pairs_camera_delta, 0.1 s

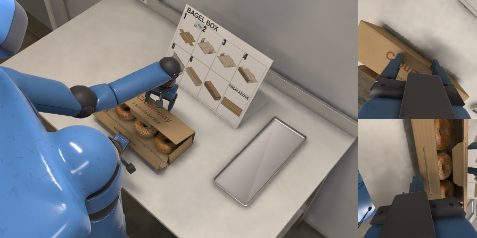R -197 95 1557, 15 -3 99, 57 -81 -11, 0. L -74 -62 1621, -19 47 86, 91 41 -2, 80. Base. Camera 1356, 0 -59 -81

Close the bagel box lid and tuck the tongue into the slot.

R: position x=+3 y=-5 z=-1 rotation rx=+0.1 ry=+0.2 rz=-0.1 | L: position x=+0 y=+1 z=+1 rotation rx=-0.1 ry=+0.1 rz=-0.1 grip=-1 | base forward=+0 left=+0 turn_left=+0.0
